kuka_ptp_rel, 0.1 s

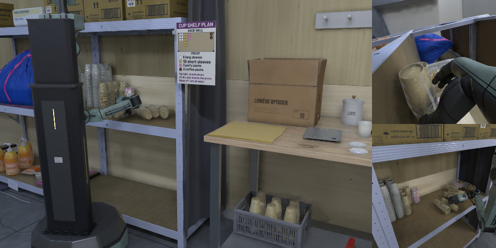R joints 67 -1 109 84 -107 -112, 425 -199 893, 78 12 -62, 27 83 50, 78, tips 19 7 149, 27 105 150, 5 105 149, -16 106 145. Torso joints 603. Base. Camera -1814 -900 1326, 97 11 -23, 11 -99 -1

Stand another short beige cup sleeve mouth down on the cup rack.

PTP_REL {A1 -0.66, A2 -0.18, A3 -0.79, A4 -0.40, A5 0.69, A6 -0.86}
GRIP(78.6)
